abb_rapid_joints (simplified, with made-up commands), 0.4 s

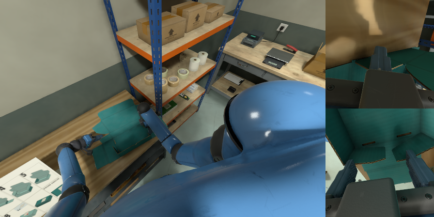R joints -9 12 91 0 -103 -80, 500 -150 85, 0 0 -100, 100 -3 0, 92. L joints 13 24 54 51 -75 -18, 613 170 54, 30 -70 -65, 2 -68 74, 0. Torso joints 816. Base. Camera 90 -36 872, 51 -30 -81, -51 -86 0
T_ROB_R: MoveAbsJ [-8.6,11.7,91.3,0.2,-103.3,-79.7], v10, fine, tool0;
T_ROB_R: g_MoveTo 92.4;
T_ROB_L: MoveAbsJ [13.2,23.5,54.2,51.0,-74.6,-17.5], v10, fine, tool0;
T_ROB_L: g_MoveTo 0.0;
Set_torso [815.7];
Set_base [0.0,0.0,0.0];

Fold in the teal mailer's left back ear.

T_ROB_R: MoveAbsJ [-8.5,11.5,89.3,0.1,-101.0,-80.0], v20, fine, tool0;
T_ROB_R: g_MoveTo 93.6;
T_ROB_L: MoveAbsJ [8.5,4.2,81.1,46.5,-61.7,-9.4], v300, fine, tool0;
T_ROB_L: g_MoveTo 0.4;
Set_torso [814.6];
Set_base [0.0,-0.1,0.0];
